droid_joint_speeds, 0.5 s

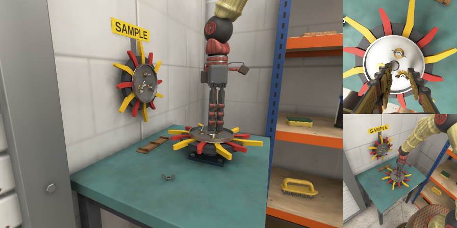R joints 23 20 38 91 0 31 -41, 529 -206 110, -1 1 -100, 31 -95 -1, 35. Torso joints 317. Base. Camera 431 372 260, 39 -90 -21, -92 -39 0

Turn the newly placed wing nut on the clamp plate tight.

[0.04, -0.13, 0.07, 0.16, -0.02, -0.12, -0.02, 0.74, 0.000, 0.000, 0.000, 0.000]
